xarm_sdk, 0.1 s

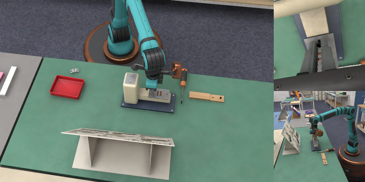R 724 290 103, 0 -1 -100, -100 1 0, 8. Camera 1518 351 1295, -54 -9 -83, -14 99 -2
arm.set_servo_cartesian([723.7, 289.6, 102.7, 179.9, -0.3, -90.8])
arm.set_gripper_position(62)

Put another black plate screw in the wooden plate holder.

arm.set_servo_cartesian([723.8, 290.2, 109.4, 180.0, -0.3, -90.8])
arm.set_gripper_position(53)
